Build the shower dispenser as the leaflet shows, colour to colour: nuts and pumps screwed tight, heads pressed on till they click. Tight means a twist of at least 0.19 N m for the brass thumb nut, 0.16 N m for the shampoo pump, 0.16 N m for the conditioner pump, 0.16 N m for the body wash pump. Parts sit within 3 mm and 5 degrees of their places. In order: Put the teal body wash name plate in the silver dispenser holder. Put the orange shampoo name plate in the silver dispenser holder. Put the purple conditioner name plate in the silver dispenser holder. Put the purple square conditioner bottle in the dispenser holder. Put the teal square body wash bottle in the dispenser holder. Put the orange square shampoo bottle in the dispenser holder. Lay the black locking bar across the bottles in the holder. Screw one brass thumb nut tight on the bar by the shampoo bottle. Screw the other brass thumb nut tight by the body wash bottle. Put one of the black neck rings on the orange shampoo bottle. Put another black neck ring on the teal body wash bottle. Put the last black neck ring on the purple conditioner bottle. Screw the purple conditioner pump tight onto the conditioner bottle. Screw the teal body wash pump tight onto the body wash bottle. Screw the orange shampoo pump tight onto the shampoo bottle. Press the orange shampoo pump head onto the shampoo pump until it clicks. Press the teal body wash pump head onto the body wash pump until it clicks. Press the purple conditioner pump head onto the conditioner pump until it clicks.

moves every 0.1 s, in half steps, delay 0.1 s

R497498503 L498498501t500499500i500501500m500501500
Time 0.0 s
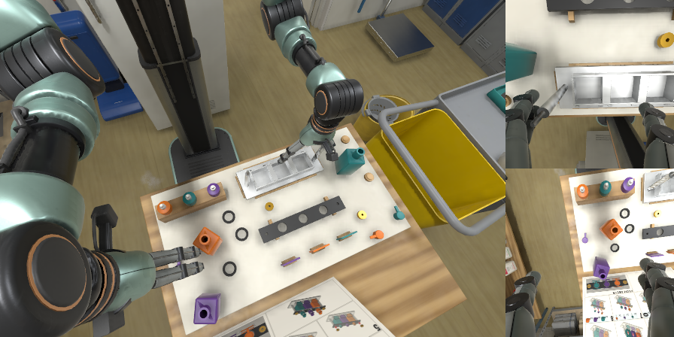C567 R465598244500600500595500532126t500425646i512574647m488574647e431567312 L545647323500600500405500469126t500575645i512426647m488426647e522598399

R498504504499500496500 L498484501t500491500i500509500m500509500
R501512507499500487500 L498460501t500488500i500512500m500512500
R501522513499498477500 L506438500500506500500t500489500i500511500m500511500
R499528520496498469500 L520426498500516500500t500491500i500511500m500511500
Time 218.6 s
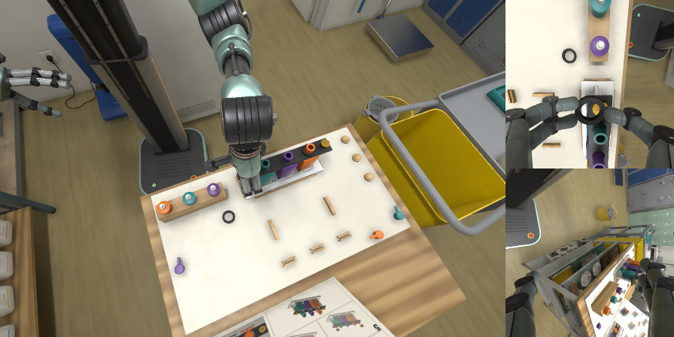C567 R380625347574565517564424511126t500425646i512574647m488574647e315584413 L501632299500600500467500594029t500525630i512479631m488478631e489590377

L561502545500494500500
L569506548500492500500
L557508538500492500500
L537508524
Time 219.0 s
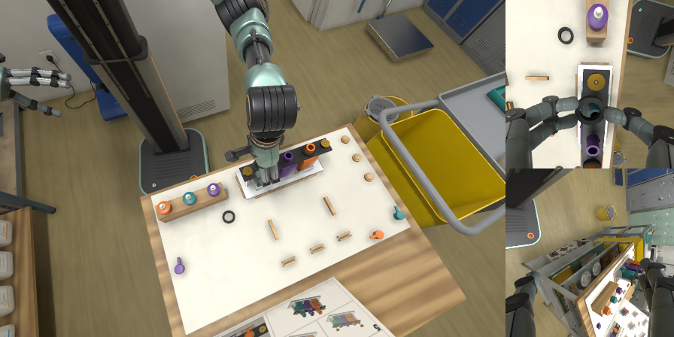C567 R380625347574565517564424511126t500425646i512574647m488574647e315584413 L514633308500600500463500593029t500525630i512479631m488478631e501584386

L515504511500498500500
hold
hold
L497498503
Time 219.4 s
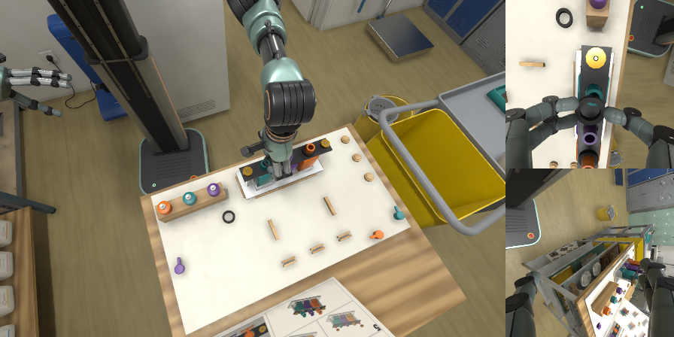C567 R380625347574565517564424511126t500425646i512574647m488574647e315584413 L518634309500600500461500592029t500525630i512479631m488478631e503583387

hold
L497498503500500506500
L493498501499500511500
L490500501498500515500
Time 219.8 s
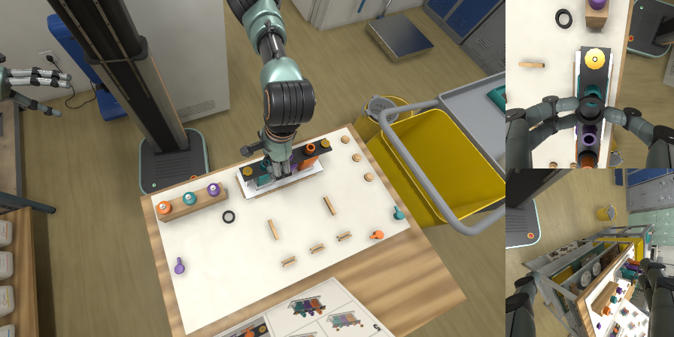C567 R380625347574565517564424511126t500425646i512574647m488574647e315584413 L517634310497600500461499592029t500525630i512479631m488478631e503582387

L490500501496500517500
L491500502498500515500
L494500502499500511500
L496500501
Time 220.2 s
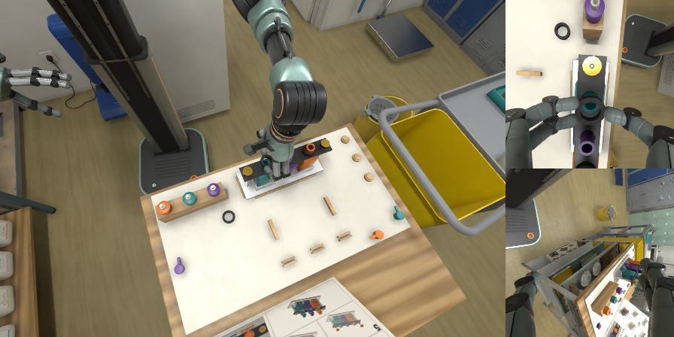C567 R380625347574565517564424511126t500425646i512574647m488574647e315584413 L515635310486599499461496592029t500525630i512479631m488478631e505580388

L497500500498500501500
L497504500
L497506503
L494504502
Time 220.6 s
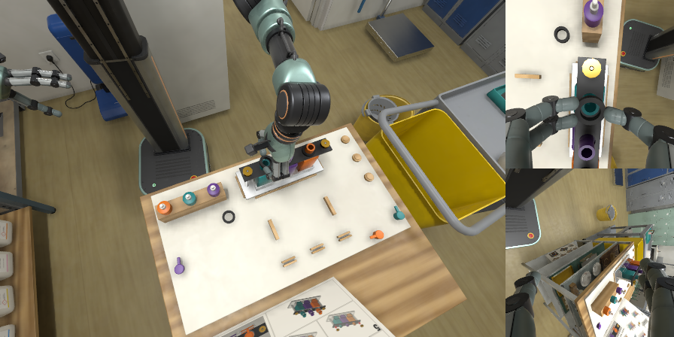C567 R380625347574565517564424511126t500425646i512574647m488574647e315584413 L515636309485599498462496592029t500525630i512479631m488478631e505580388

L493500501502500499500
L494502500503502492500
L496504498507502486500
L497508500507500486500
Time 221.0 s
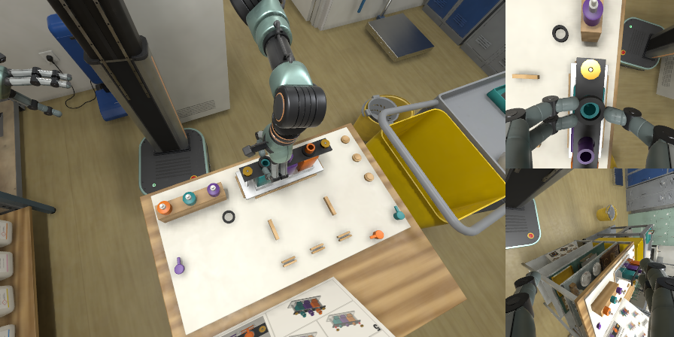C567 R380625347574565517564424511126t500425646i512574647m488574647e315584413 L514637309487599500462496592029t500525630i512479631m488478631e503582387

L498512501505500488500
L498518501503500492500
L497520503
L498512504
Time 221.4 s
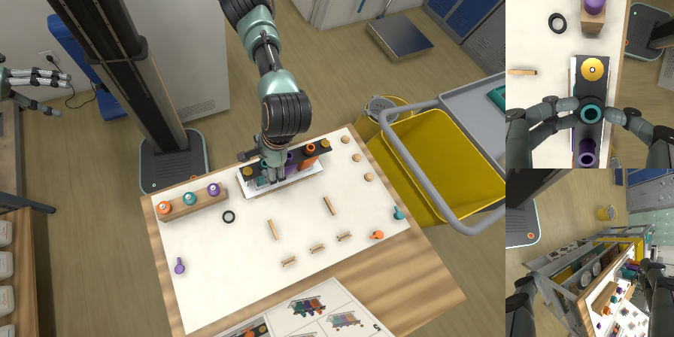C567 R380625347574565517564424511126t500425646i512574647m488574647e315584413 L514640309495600503462495592029t500525630i512480631m488478631e499585385

hold
L498498501
hold
L498498501
hold
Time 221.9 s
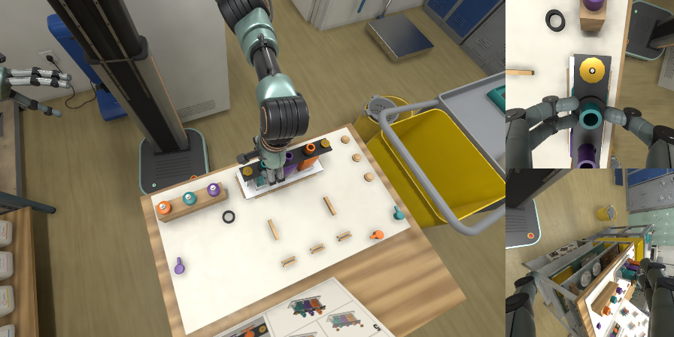C567 R380625347574565517564424511126t500425646i512574647m488574647e315584413 L514642309496600503462495592029t500525630i512480631m488478631e498586385

hold
Lt500498499i500501500m500503499
Lt500500501i500501500m500501500
Lt500502500i500498500m500498500
Lt500503500i500497500m500497500
Lt500505500i500495500m500495500
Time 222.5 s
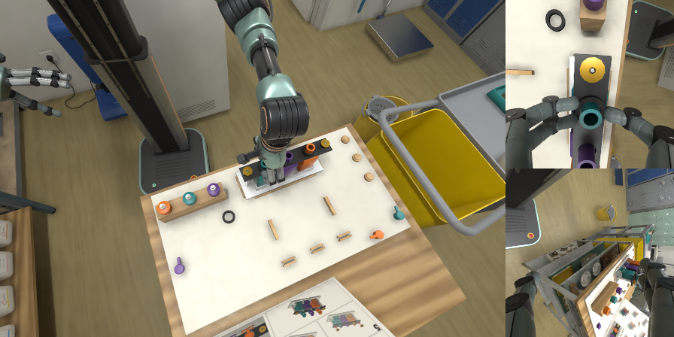C567 R380625347574565517564424511126t500425646i512574647m488574647e315584413 L514642309496600503462495592030t500526630i512479631m488478631e498586385

Lt500508500i500490500m500492500
Li500491500m500492500
Lt500504500
Lt500501500
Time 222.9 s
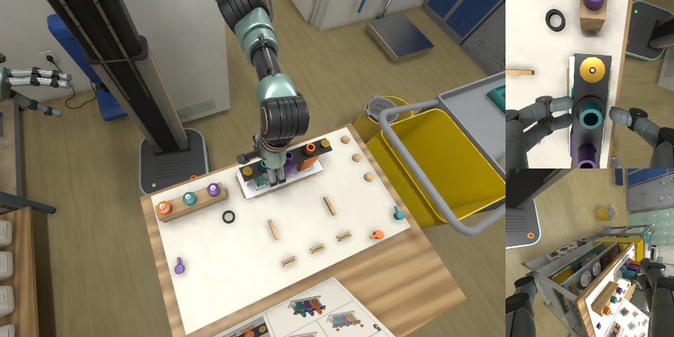C567 R380625347574565517564424511126t500425646i512574647m488574647e315584413 L514642309496600503462495592046t500533630i512470631m488470631e498586385

Lt500499499i500499499
hold
hold
L493488495499504498500
L485472486499512498500
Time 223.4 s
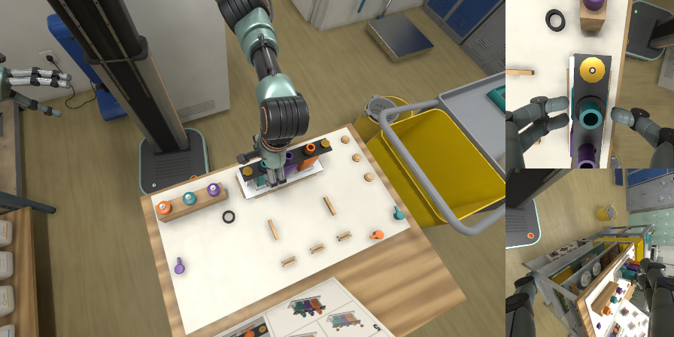C567 R380625347574565517564424511126t500425646i512574647m488574647e315584413 L514641309496600503463496593048t500533629i512468630m488468631e498586384

L471468467497526500500
L451478444497544500500
L437490428496556498500
L435496424497558497500
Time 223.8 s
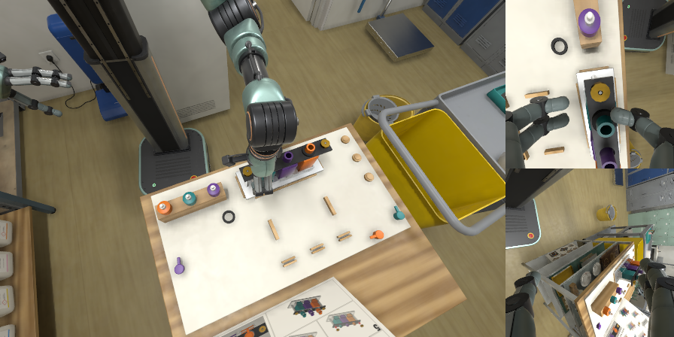C567 R380625347574565517564424511126t500425646i512574647m488574647e315584413 L505637298497600502491498600048t500533629i512468630m488468631e489590374

L435506424497560497500
L435518426497560497500
L447540443496548498500
L464568462496532498500
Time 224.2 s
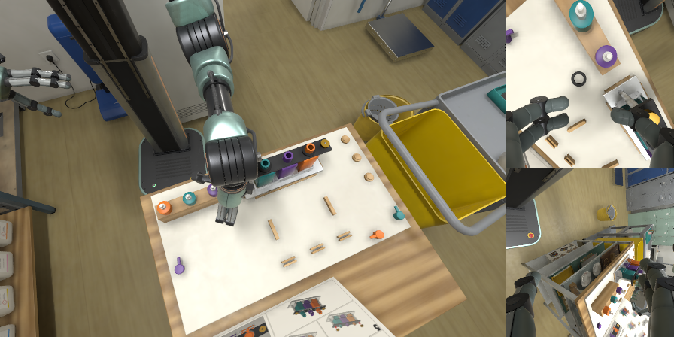C567 R380625347574565517564424511126t500425646i512574647m488574647e315584413 L493640284499600501528499596048t500533629i512468630m488468631e477591362

L483586483497516497500
L495590494499506498500
L500578500
L501558504
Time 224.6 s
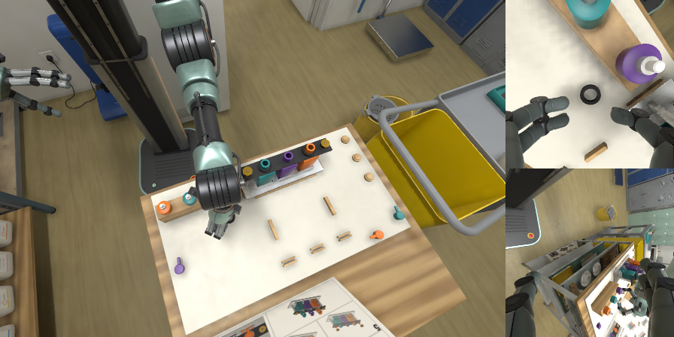C567 R380625347574565517564424511126t500425646i512574647m488574647e315584413 L490660280500600501539499592048t500533629i512468630m488468631e469591356

L500532503
L500512503
L498500501
hold
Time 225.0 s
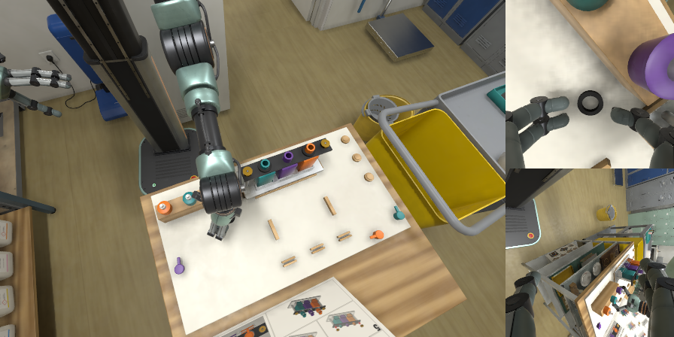C567 R380625347574565517564424511126t500425646i512574647m488574647e315584413 L490665280500600500539500592048t500533629i512468630m488468631e469591356

hold
L501512502
L502526499
L500528500
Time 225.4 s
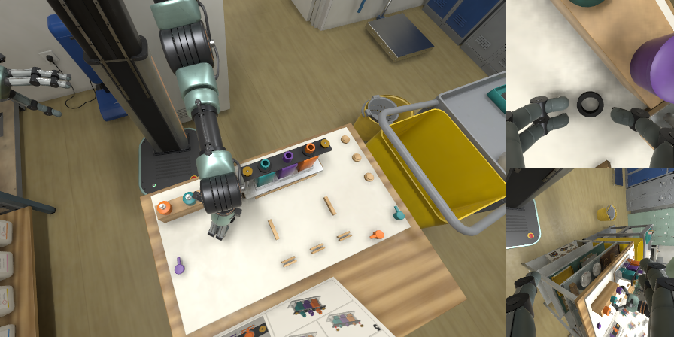C567 R380625347574565517564424511126t500425646i512574647m488574647e315584413 L490667280500600500539500592048t500533629i512468630m488468631e469590355

L498520501
L500512503
hold
hold
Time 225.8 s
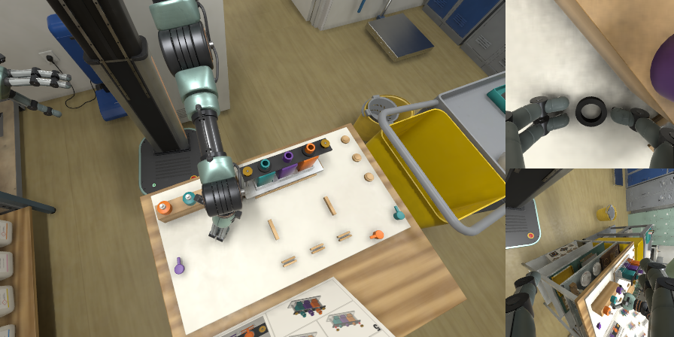C567 R380625347574565517564424511126t500425646i512574647m488574647e315584413 L490671280500600500539500592048t500533629i512468630m488468631e469590353

hold
Lt500497500i500504500m500504500
Lt500496500i500505500m500505500
L501498502m500505500
Lt500494500i500505500m500505500
Lt500495500i500505500m500505500
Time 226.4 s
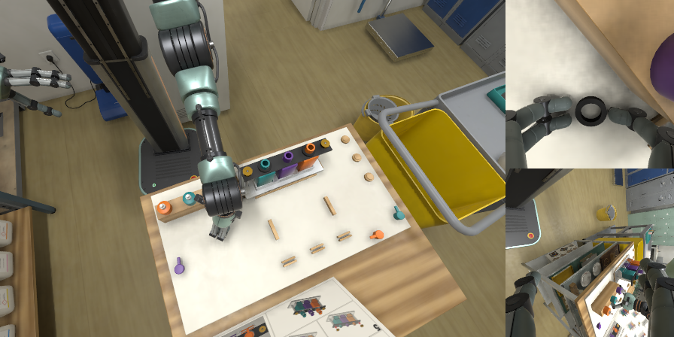C567 R380625347574565517564424511126t500425646i512574647m488574647e315584413 L490671280500600500539500592041t500530629i512472630m488472631e469590353

Li500505500m500505500
Lt500497500i500505500m500505500
L498498501t500502500i500500501m500501500
Lt500500499i500501499m500501499
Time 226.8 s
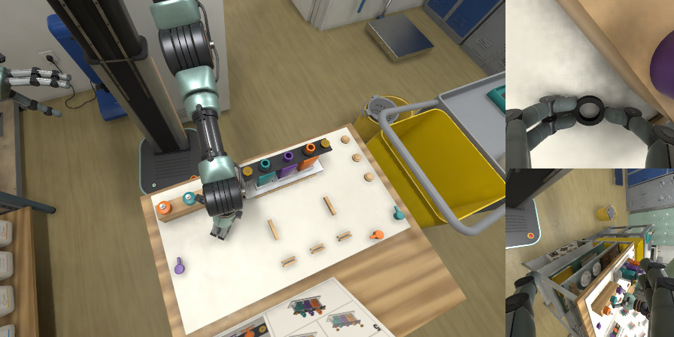C567 R380625347574565517564424511126t500425646i512574647m488574647e315584413 L490671280500600500539500592032t500526630i512477631m488477631e469589353

Lt500498498i500502498m500502498
Lt500495498i500504498m500503498
Li500503499
Lt500495498i500504499m500504499
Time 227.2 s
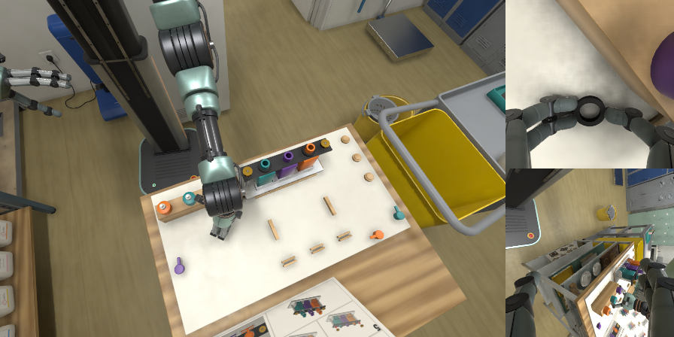C567 R380625347574565517564424511126t500425646i512574647m488574647e315584413 L490671280500600500539500592031t500525629i512478630m488478630e469589353

hold
Lt500495499m500505499
Li500504499
L498496501
L498492501
L500488503
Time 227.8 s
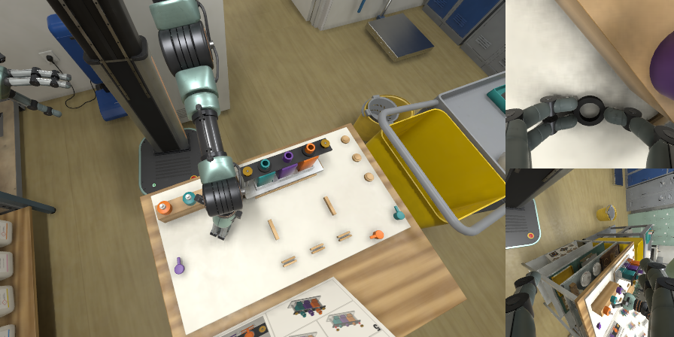C567 R380625347574565517564424511126t500425646i512574647m488574647e315584413 L490671280500600500539500592030t500525629i512478630m488478630e469589353

L501474502
L500460503
L498454501
L500452503
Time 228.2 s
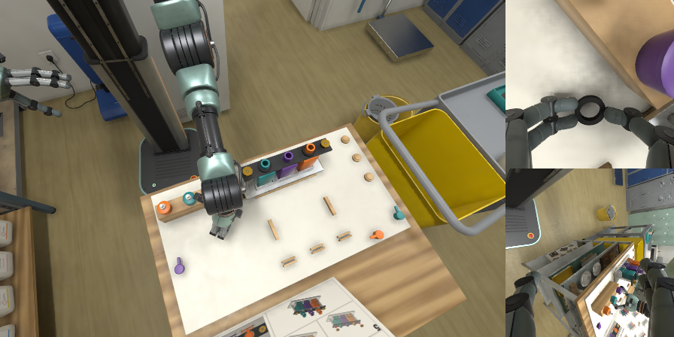C567 R380625347574565517564424511126t500425646i512574647m488574647e315584413 L490664280500600500539500592030t500525630i512478630m488478630e469591356

L500452503
L500452503
L503450503500498500500
L510446505500496500500
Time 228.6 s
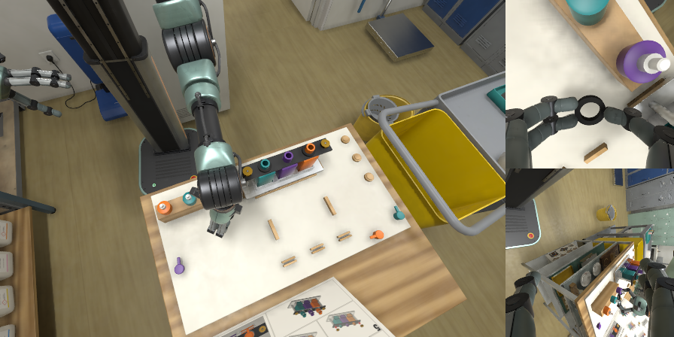C567 R380625347574565517564424511126t500425646i512574647m488574647e315584413 L490654280500600500539500592030t500525630i512478630m488478630e470591357

L534446515500486500500
L561448527500476500500
L584452535500466500500
L592458541500462500500
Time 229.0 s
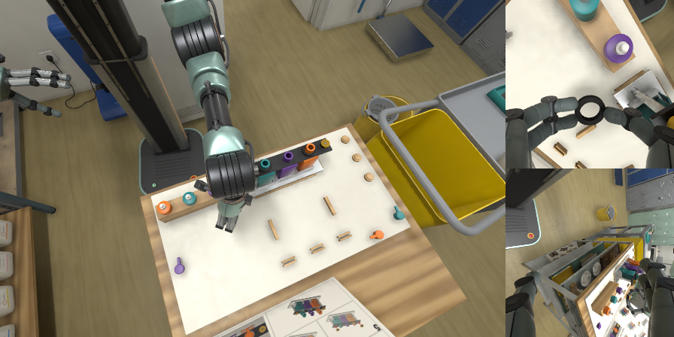C567 R380625347574565517564424511126t500425646i512574647m488574647e315584413 L497645283500600500529500596030t500525630i512478630m488478630e477590360

L593462551500460500500
L587466562501458502500
L577472576500458500500
L564478585500458500500
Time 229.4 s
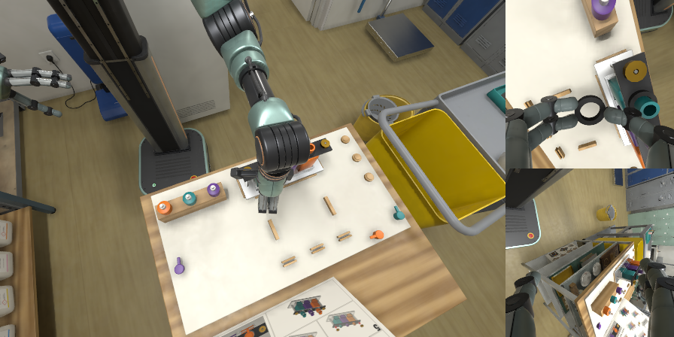C567 R380625347574565517564424511126t500425646i512574647m488574647e315584413 L519636295500600500496500600030t500525630i512478630m488478630e497584373

L558482593500458500500
L551484591500462500500
L535492570500472500500
L521498545500480500500
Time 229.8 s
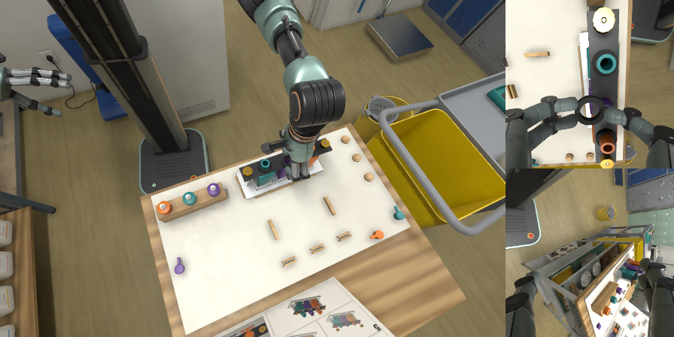C567 R380625347574565517564424511126t500425646i512574647m488574647e315584413 L532633313501600500468500595030t500525630i512479630m488478630e512574392

L509500519t500494497i500503500
L501498504501498502500
hold
hold
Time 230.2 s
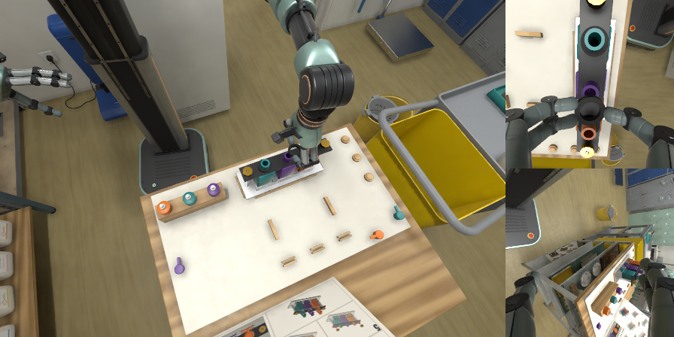C567 R380625347574565517564424511126t500425646i512574647m488574647e315584413 L534633317500600500462500592030t500525629i512478631m488478631e514571394

hold
hold
L497498503
hold
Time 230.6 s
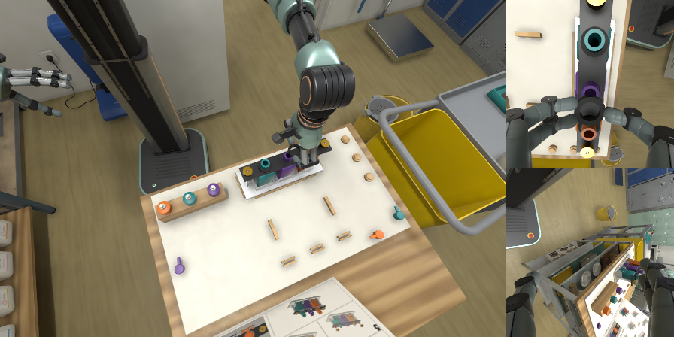C567 R380625347574565517564424511126t500425646i512574647m488574647e315584413 L534633317500600500462500592030t500525629i512478631m488478631e514572394

hold
hold
L489502496507498496500
L481506493513498494500
L478508490515500492500
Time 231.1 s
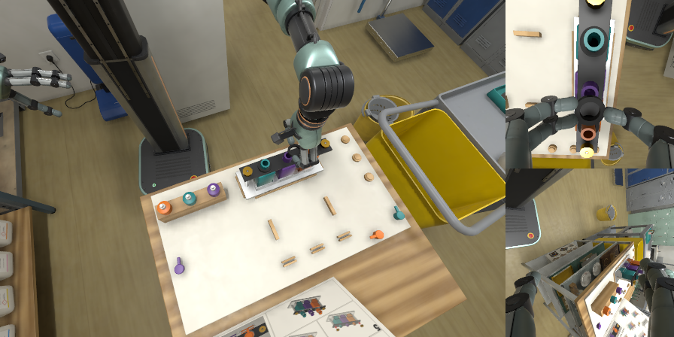C567 R380625347574565517564424511126t500425646i512574647m488574647e315584413 L533633317501600502462498592030t500525629i512478631m488478631e512573393

L482506492512500492500
L488504495509500495500
L494502500
L500504503
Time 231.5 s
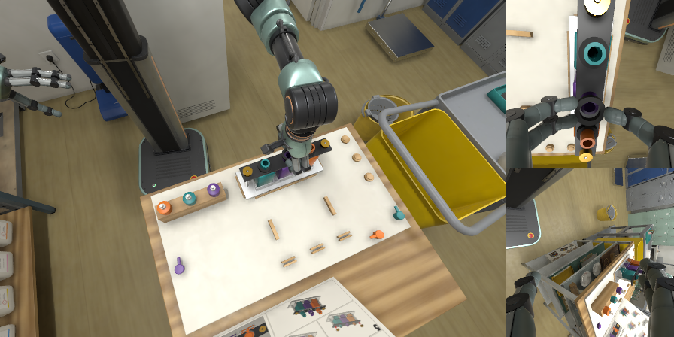C567 R380625347574565517564424511126t500425646i512574647m488574647e315584413 L530635315505599511461492592030t500525629i512478631m488478631e506580386

L501504504
L501504504
L501502504498500501500
L501502504497500508500
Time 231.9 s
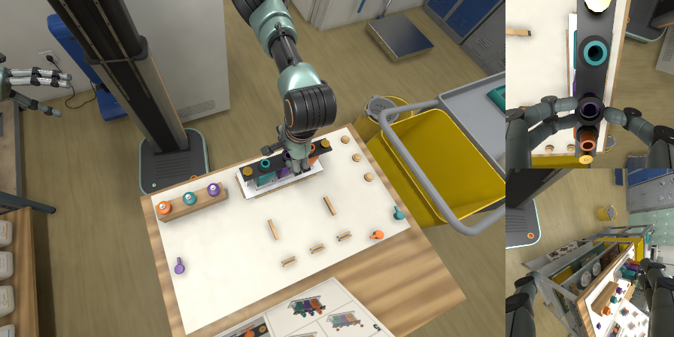C567 R380625347574565517564424511126t500425646i512574647m488574647e315584413 L530637316505599511461492592030t500525629i512478631m488478631e505580386

L501504502493500514500
L498508501493500514500
L497512500494500511500
L498516501495500507500
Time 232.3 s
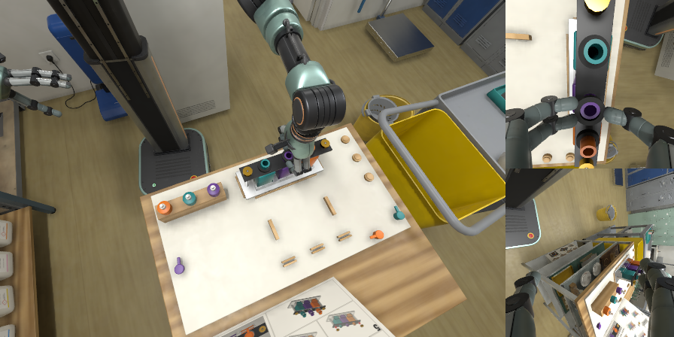C567 R380625347574565517564424511126t500425646i512574647m488574647e315584413 L530638316498600508462492592030t500525629i512478631m488478631e507578387

L497520503
L496514501
hold
hold
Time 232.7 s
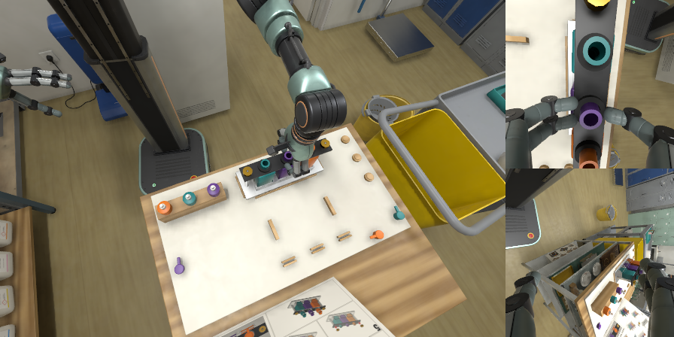C567 R380625347574565517564424511126t500425646i512574647m488574647e315584413 L530642315495600506462492592030t500525629i512478631m488478631e507579387

hold
Lt500497498i500502499m500502499
Lt500500501i500501500m500501500
L498496501t500502500i500498500m500498500
Lt500503500i500497500m500497500
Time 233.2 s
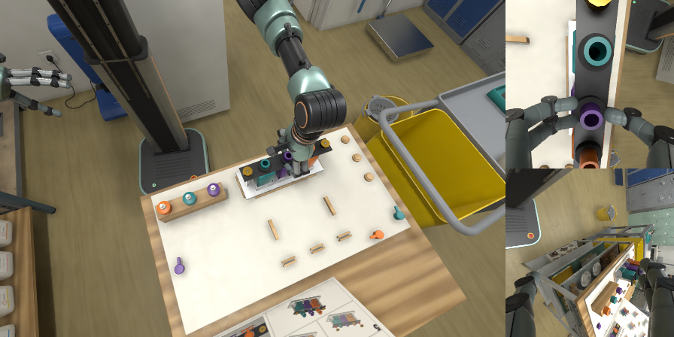C567 R380625347574565517564424511126t500425646i512574647m488574647e315584413 L530642315495600506462492592030t500526630i512478631m488478631e507579387

Lt500505500i500495500m500495500
Lt500505500i500492500m500493500
Li500494500
hold
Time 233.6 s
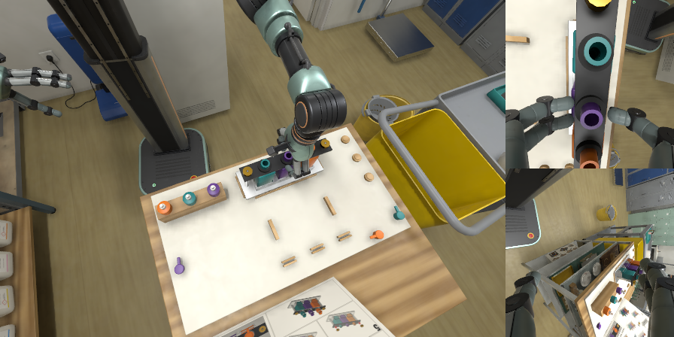C567 R380625347574565517564424511126t500425646i512574647m488574647e315584413 L530642315495600506462492592042t500531630i512471631m488472631e507579387

hold
hold
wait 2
L497484503499500498500
L497462503495500494500
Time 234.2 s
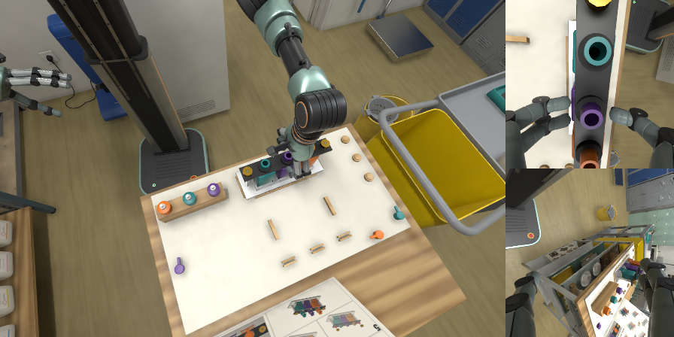C567 R380625347574565517564424511126t500425646i512574647m488574647e315584413 L530641315495600506462493592044t500532630i512470631m488470631e507578387

L498448504491500492500
L497448503491500492500
L497462503493500495500
hold
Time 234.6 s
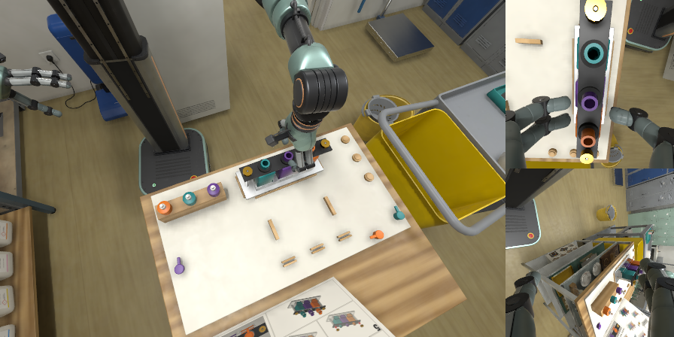C567 R380625347574565517564424511126t500425646i512574647m488574647e315584413 L530631316500600500462500592044t500532630i512470631m488470631e513572393

L497496500
hold
hold
hold
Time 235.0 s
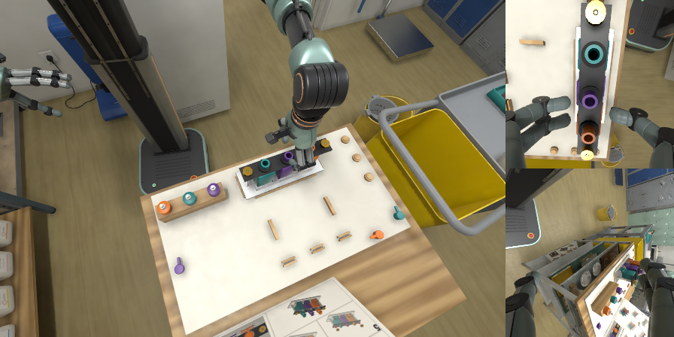C567 R380625347574565517564424511126t500425646i512574647m488574647e315584413 L530631315500600499462500592044t500532630i512470631m488470631e513572394

hold
Lt500504506i500495505m500495505
Lt500518514i500481513m500481513
Lt500533516i500466516m500466516
Lt500533511i500463510m500462510
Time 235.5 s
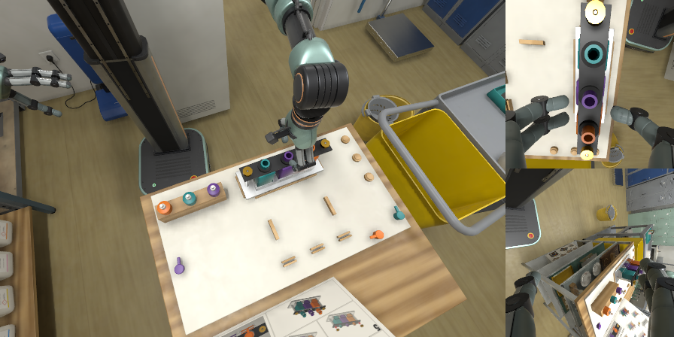C567 R380625347574565517564424511126t500425646i512574647m488574647e315584413 L530631316500600499462500592065t500541639i512459640m488459640e513572393

Lt500528503m500474504
Li500488500
Li500496500m500496500
Lm500499500
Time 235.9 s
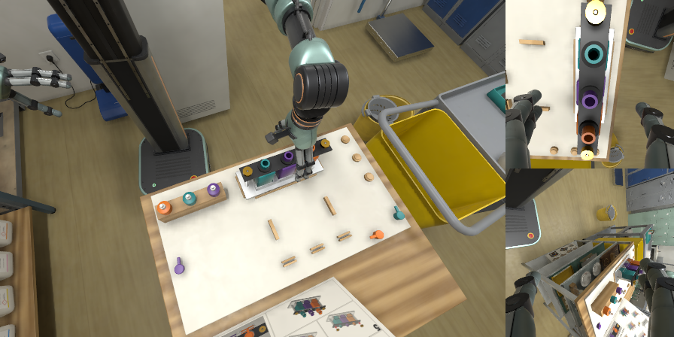C567 R380625347574565517564424511126t500425646i512574647m488574647e315584413 L530631316500600499462500592126t500575646i512427647m488426647e513572393

L498494501t500495500i500505500m500504500
L498474501t500488500i500512500m500512500
L494456500500498500500t500488500
L475452493500488500500t500490499i500511499m500511499
